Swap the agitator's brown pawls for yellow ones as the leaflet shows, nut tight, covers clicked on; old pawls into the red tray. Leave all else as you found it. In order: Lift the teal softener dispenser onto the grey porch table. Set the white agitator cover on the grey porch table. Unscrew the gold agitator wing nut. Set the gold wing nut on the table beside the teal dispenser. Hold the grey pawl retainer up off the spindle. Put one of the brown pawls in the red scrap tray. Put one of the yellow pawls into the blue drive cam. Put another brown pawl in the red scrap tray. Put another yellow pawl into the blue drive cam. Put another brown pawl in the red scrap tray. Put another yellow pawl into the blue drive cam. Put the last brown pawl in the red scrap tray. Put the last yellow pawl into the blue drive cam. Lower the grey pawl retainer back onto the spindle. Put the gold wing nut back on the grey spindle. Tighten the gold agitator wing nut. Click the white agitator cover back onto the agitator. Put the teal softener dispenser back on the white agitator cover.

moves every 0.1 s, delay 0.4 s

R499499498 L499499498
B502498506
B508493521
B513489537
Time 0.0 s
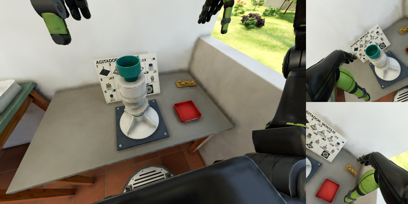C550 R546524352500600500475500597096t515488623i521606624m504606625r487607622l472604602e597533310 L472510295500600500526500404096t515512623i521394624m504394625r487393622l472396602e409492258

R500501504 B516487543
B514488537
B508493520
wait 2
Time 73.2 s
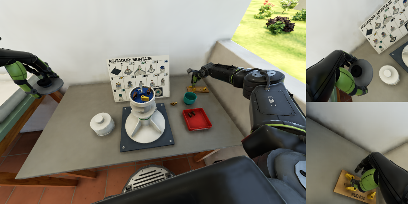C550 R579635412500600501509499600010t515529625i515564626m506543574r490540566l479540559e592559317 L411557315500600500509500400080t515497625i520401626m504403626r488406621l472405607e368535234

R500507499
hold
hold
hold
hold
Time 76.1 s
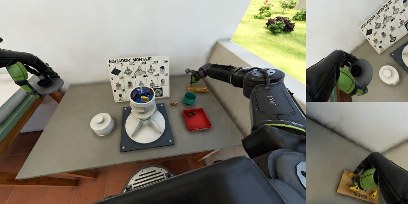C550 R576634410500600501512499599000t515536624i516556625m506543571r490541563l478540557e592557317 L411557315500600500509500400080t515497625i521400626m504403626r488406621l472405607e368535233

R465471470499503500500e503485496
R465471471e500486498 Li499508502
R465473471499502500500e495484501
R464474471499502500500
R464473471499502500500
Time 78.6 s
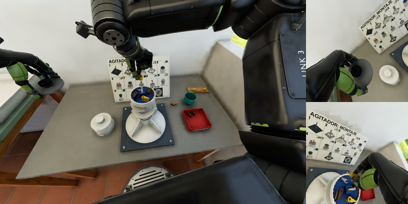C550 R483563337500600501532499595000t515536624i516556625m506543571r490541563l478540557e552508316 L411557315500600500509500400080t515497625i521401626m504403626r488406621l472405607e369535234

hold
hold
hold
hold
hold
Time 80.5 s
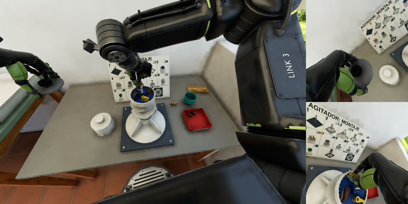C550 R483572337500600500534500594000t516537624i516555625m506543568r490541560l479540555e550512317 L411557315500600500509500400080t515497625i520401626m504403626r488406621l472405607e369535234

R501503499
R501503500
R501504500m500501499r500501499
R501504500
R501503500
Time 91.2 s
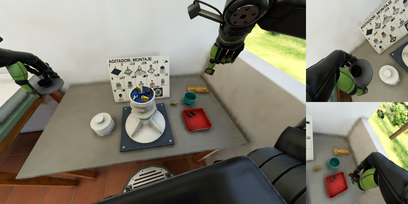C550 R556555337500600500566500575000t515535624i516556626m507543570r490540563l479540557e609519291 L411557315500600501509501400080t515497625i520401626m504403626r488406621l472405607e368535234

R516548501500509500500
R509552500500505500500
R504553500
R501553500
R501553499
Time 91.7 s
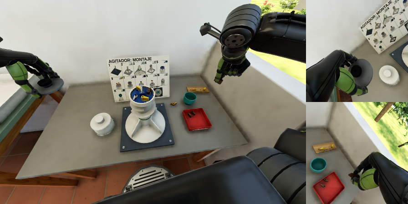C550 R570571339500600500586500551000t515535624i516556626m507543570r490540563l479540557e614527290 L411557315500600500509500400080t515497625i520401626m504403626r488406621l472405607e368535234

R501552499
R500551499e499519508
R499551498e497521510
R499551498501500500500e494520512 Lt501478499i500510502m500511499
R499550499e492521513
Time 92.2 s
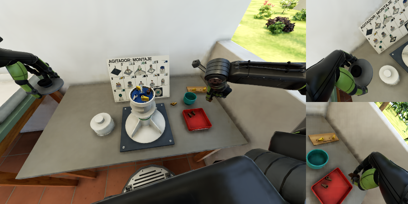C550 R573601340501600500587500549000t515535624i516556626m507543570r490540563l479540557e616539292 L411557315500600500509500400080t515497625i520401626m504403626r488406621l472405607e368535234

R500547500e494523510 Le500500500
R501538500e495520506
R501528499
R500521499
R499516499
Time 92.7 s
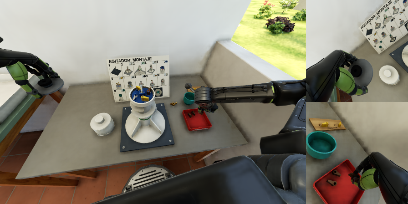C550 R572630339501600500587499549000t515535624i516556626m507543570r490540563l479540557e613550298 L411557315500600500509500400080t516497625i521401626m504403625r488406621l472405607e368535234

R500508500
R500501500
hold
hold
hold
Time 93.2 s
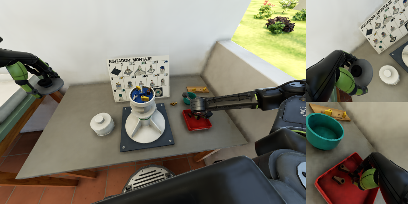C550 R572644339501600500587499549000t515535624i516556626m507543570r490540563l479540557e610557302 L411557315500600500509500400080t516497625i521401626m504403625r488406621l472405607e368535234

hold
R499499499
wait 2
Rt500503500i501496499r500500499l500500499
Rt500501500i500498500
Rt500500499i500501500r500500501l500500501
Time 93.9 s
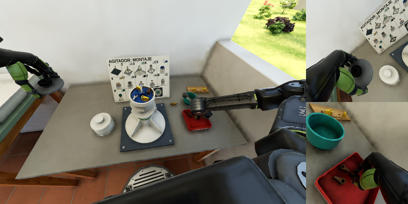C550 R572644340501600501587499549000t515535624i516556626m507543570r490540563l479540557e610557302 L411557315500600500509500400080t516497625i521401626m504403625r488406621l472405607e368535234

Rt500498500i499502500r500500501l500500501
Rt500496500i499504500
Rt500493500i499509499m500500501 Lt499479499i499510502m501511500
Rt500495500i499507499m500500502r500500501l500500501
Rt500498500r500500502
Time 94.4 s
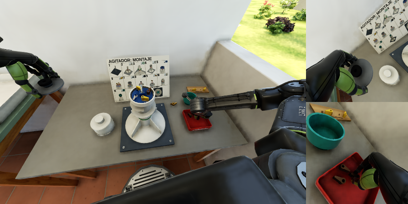C550 R572644340501600501587499549000t515535625i516556626m507543570r490540563l479540557e610557302 L411557315500600500509500400080t516497625i521401626m504403625r488406621l472405607e368535234

Ri500501500m500500502
Rt500501500m500500502l500499501
hold
R500492499
R500481499
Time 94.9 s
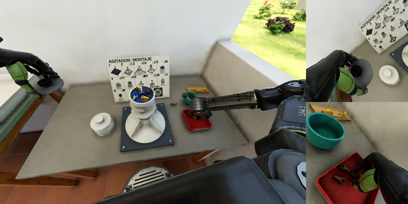C550 R572644339501600500587499549010t515528624i515564625m507544572r491540565l478540558e610557302 L411557315500600500509500400080t515497625i521401626m504403625r488406621l472405607e368535234

R504476505500496500500
R510478516500490500500
R514483524500485500500
R516491528500482500500
R517496530500481500500
R517497530500481500500 Lt501479499i498510502m502511500
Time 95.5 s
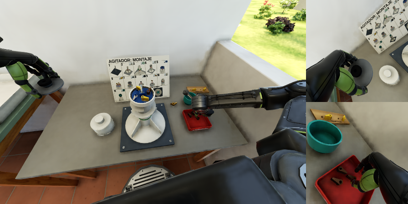C550 R573638340501600500586499551010t515529624i515564625m507543574r491540565l478539559e613555300 L411557315500600500509500400080t515497625i521401626m504403625r488406621l472405607e368535234

R515497531501481500500
R514497532501480500500
R512498532501480501500
R509498532501481501500
R505498531500481500500
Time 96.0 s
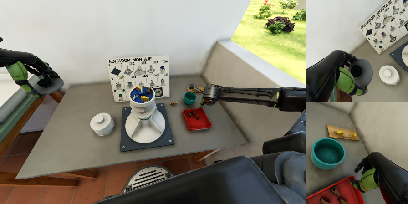C550 R581633356501600500565500576010t515529624i515564625m507543574r491540565l478539559e618553291 L411557315500600500509500400080t515497625i521401626m504403625r488406621l472405607e368535234

R503499532500481500500
R501499532501481500500e489496516 Le500500500
R498498532501481500500
R495498533501481500500
R494499532500481500500
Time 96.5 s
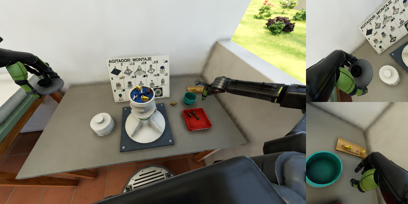C550 R587632374500600500532500595010t515529624i515564625m507543574r491540565l478539559e618553292 L411557315500600500509500400080t515497625i520401626m505403625r488406621l472405607e368535234

R494498532500481500500
R493498532501482500500
R493502525501485500500
R495508515501490500500
R497507506501495500500
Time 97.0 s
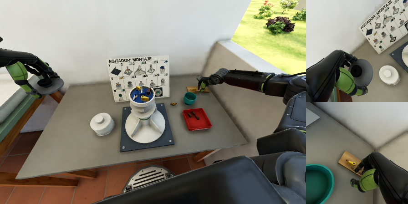C550 R585632393500600500496500600010t515529624i515564625m507543574r491540565l478539559e609552303 L411557315500600500509500400080t515497625i520401626m505403625r488406621l472405607e368535234

R499502501
hold
hold
hold
hold
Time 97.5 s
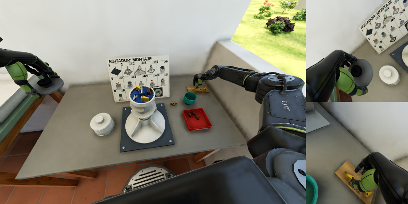C550 R582635404499600500473500596010t515529624i515564625m507543574r491540565l478539559e600560311 L411557315500600500509500400080t515497625i520401626m505403625r488406621l472405607e368535233

hold
R500498499
hold
Lt502478500i499509502m500511500
R499498499
hold
R500500499
R500507499500502500500
R498514500500503500500
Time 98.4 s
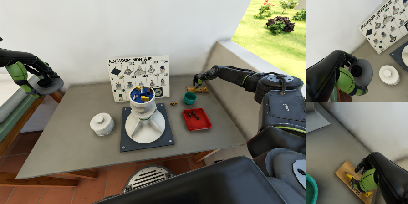C550 R583635404500600500473500596010t515529624i515564625m507543574r491540565l478539559e600560311 L411557315500600500509500400080t516497625i520401626m504403625r488406621l472405607e368535234

R498516499 Lt499479499
R499513499
R501506499
hold
hold
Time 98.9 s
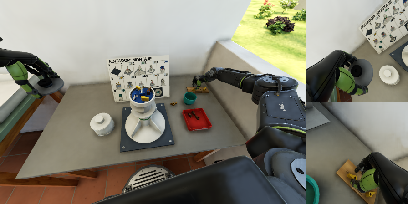C550 R582639405499600500476500597010t515529624i515564625m507543574r491540565l478539559e599561312 L411557315500600500509500400080t516497625i520401626m504403625r488406621l472405607e368535234

R499499499t500505500i500496500
hold
Rt500505500i500495500
Rt500505500i501495500
Rt500505500i501495500
Rt500505500i501495500
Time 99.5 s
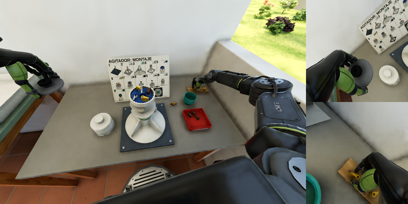C550 R582642405500600500476500597008t515530624i515564625m507543574r491540565l478539559e598564313 L411557315500600500509500400080t516497625i520401626m504403625r488406621l472405607e368535234

Rt500501499i500498499
Rt500502499i500497499m500500499r500500499l501500499
Rm500500498r500500498
Rt500505499i500496499m500500497l501501498 Lt498479499i500510502m502511500
R500496499r499500498
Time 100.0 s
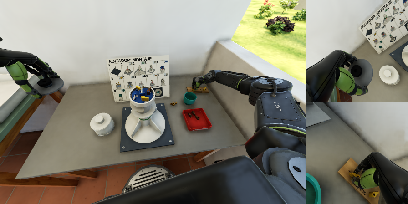C550 R582642405500600500476500597000t515537625i516558626m507543574r491540565l478539559e598564313 L411557315500600500509500400080t516497625i520401626m504403625r488406621l472405607e368535234

R500487499
R499477498e506484497
R494470495501499500500e509479496 Lt501478499
R487467490500496500500
R479465483500493500500
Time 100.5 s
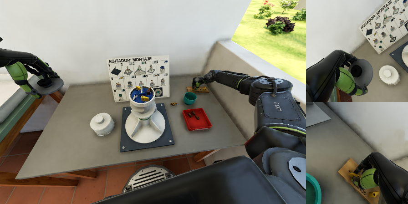C550 R582642405500600500476500597000t515537625i516557626m507544571r490540564l479540557e598563313 L411557315500600500509500400080t514497625i521401626m504403625r488406621l472405607e368535234

R472464478500492500500 Lt502479500i498509502
R468463475500491500500
R467463474499490500500
R468463474499490500500e508486490
R468463474500490500500e506484491
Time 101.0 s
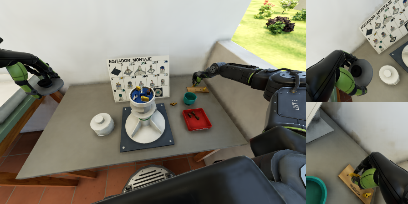C550 R577627400500600501470499595000t515537625i516557626m507544571r490540563l479540557e604553308 L411557315500600500509500400080t514497625i521401626m505403625r488406621l472405607e368535234

R468463474500490500500e505487492
R468462474499490500500 Lt502478499m500511500
R467463475499490500500
R467464475499490501500
R467464475499490501500
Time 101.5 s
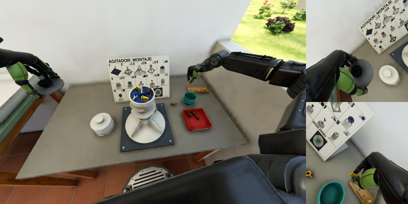C550 R559607387500600501454499589000t515537625i516557626m507544571r490540563l479540557e610544302 L411557315500600500509500400080t515497625i520401626m505403625r488406621l472405607e368535234

R467464474500490500500
R467463474500490500500e492483504
R467463474499490500500e490481505
R468464474499490500500e488482506
R468465475500490500500
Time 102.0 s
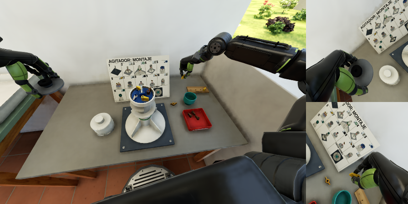C550 R541587373499600501438499578000t515537625i516557626m507544571r490540563l479540557e610539300 L411557315500600500509500400080t516497625i520401626m504403625r488406621l472405607e368535234

R467466474500490500500 Lt499479499
R465470471500489500500
R463477469500489501500t502504499m500500499l500500499e483483507
R461483468499489501500e480483508
R459490466499489500500e478485510
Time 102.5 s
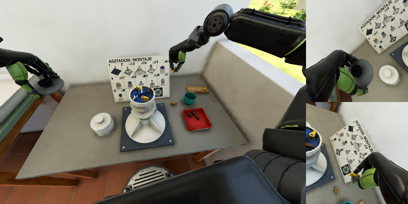C550 R523567359500600501424499565000t515537625i516557626m507544571r490540563l479540557e605530303 L411557315500600500509500400080t516497625i520401626m504403625r488406621l472405607e368535234

R458497466500489500500e476487511
R459504467500489501500e475491512
R460508468500489501500e473492512
R463509471500491500500e472492511
R469510475500493500500e474495510
